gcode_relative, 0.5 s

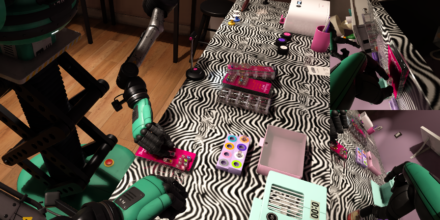R 558 -319 115, 48 32 -82, 24 85 47, 40, tips 15 9 125, 15 84 126, 6 43 74, -10 40 66, -22 40 60. L 467 -109 29, 84 2 -55, -2 100 0, 6, tips 15 -32 124, 16 -61 125, 6 -43 74, -10 -40 66, -21 -39 59. Camera 658 -595 614, -28 70 -66, 93 37 0

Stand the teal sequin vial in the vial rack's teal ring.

T1 G91 G1 X0.0 Y0.0 Z0.0 A0.0 B0.0 C0.0 S39.3
T2 G91 G1 X0.0 Y3.8 Z-2.1 A0.0 B0.0 C0.0 S5.9
